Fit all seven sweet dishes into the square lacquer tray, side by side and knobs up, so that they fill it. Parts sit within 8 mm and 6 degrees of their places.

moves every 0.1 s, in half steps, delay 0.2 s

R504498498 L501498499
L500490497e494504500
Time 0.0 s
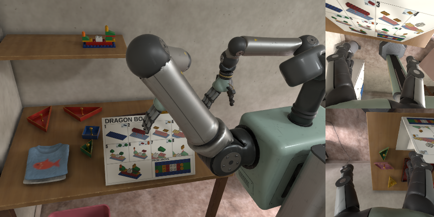C533 R579657506500600500406500467126t500425645i523574647m500574647r477574647e652579500 L513655458500600500594500533126t500576645i523426647m500426647r477426647e496555387

R501498499 L500476494500498500500e488510495
L491468486500494500500e481518483
L476470473500490500500e480520471
L458480460500480500500e481520456
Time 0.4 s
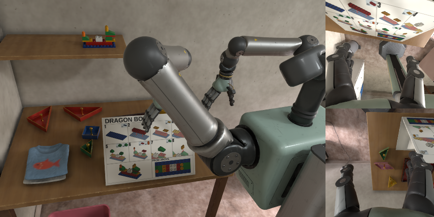C533 R579657506500600500406500467126t500425645i523574647m500574647r477574647e652579500 L513652458500600500594500534126t500576645i523426647m500426647r477426647e495556386

L442494445500466500500e479526446
L432508435499456501500e479532437
L427520431499450501500e491526438
L427530431499448501500e501518439
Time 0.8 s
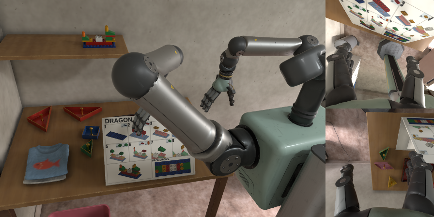C533 R579657506500600500406500467126t500425645i523574647m500574647r477574647e652579500 L502650448501600500586499552126t500576645i523426647m500426647r477426647e490562376

L430536434499446501500e510508447
L434540432500446503500e510510453
L436544428500446503500e503524449
L442542424499446501500
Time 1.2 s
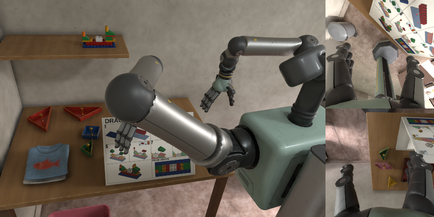C533 R579657506500600500406500467126t500425645i523574647m500574647r477574647e652579500 L486657434501600500559499581126t500576645i523426647m500426647r477426647e489567362

L444538419499446501500
L445532415500446503500
L448526412497448503500
L448524412499446501500
